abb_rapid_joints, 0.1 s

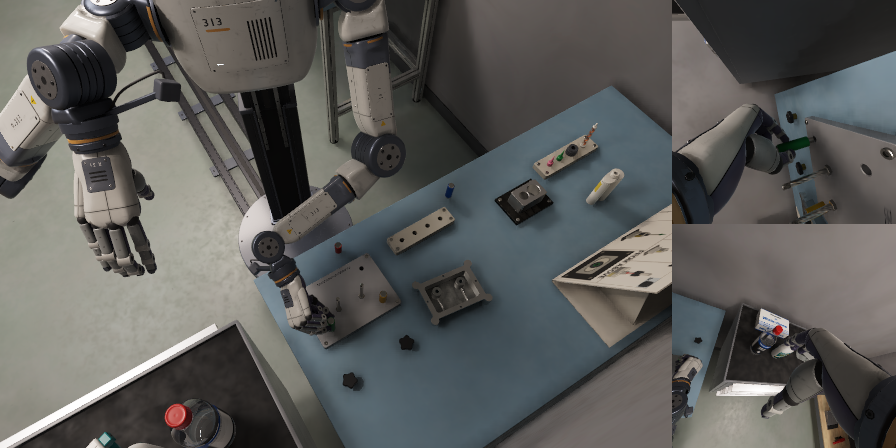R joints 86 32 -45 107 60 -115 53, 544 -154 551, 0 0 -100, 100 0 0, 96, tips 15 -12 123, 21 106 124, 4 106 125, -13 107 122, -28 104 102. L joints 34 6 -70 74 -26 -85 29, 571 75 72, 25 75 -62, -94 33 2, 4, tips 16 -34 124, 16 -60 125, 7 -44 62, -10 -43 56, -22 -42 51. Torso joints 859. Base. Camera 907 81 1156, -47 4 -88, 15 99 -4
T_ROB_R: MoveAbsJ [85.6,32.4,-45.1,106.6,59.7,-115.2,53.4], vmax, fine, tool0;
T_ROB_R: g_MoveTo 96.0;
T_ROB_R: Set_thumb [15.0,-12.0,123.1];
T_ROB_R: Set_index [21.1,105.6,124.2];
T_ROB_R: Set_middle [4.0,106.2,125.3];
T_ROB_R: Set_ring [-12.5,106.7,121.6];
T_ROB_R: Set_little [-28.1,104.4,102.2];
T_ROB_L: MoveAbsJ [33.7,6.3,-69.6,74.5,-26.3,-85.2,29.2], vmax, fine, tool0;
T_ROB_L: g_MoveTo 3.7;
T_ROB_L: Set_thumb [16.2,-33.7,123.9];
T_ROB_L: Set_index [15.7,-60.3,124.8];
T_ROB_L: Set_middle [6.8,-44.5,62.3];
T_ROB_L: Set_ring [-10.1,-42.6,56.0];
T_ROB_L: Set_little [-22.3,-41.6,50.7];
Set_torso [858.8];
Set_base [0.0,0.0,0.0];

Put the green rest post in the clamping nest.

T_ROB_L: MoveAbsJ [33.6,6.2,-69.6,74.2,-26.5,-84.9,29.4], vmax, fine, tool0;
T_ROB_L: g_MoveTo 0.0;
T_ROB_L: Set_thumb [17.2,-46.7,120.0];
T_ROB_L: Set_index [17.9,-46.9,120.1];
T_ROB_L: Set_middle [6.8,-44.6,62.4];
T_ROB_L: Set_ring [-10.2,-42.8,55.8];
T_ROB_L: Set_little [-22.0,-41.6,50.6];
Set_base [0.0,-0.1,0.0];
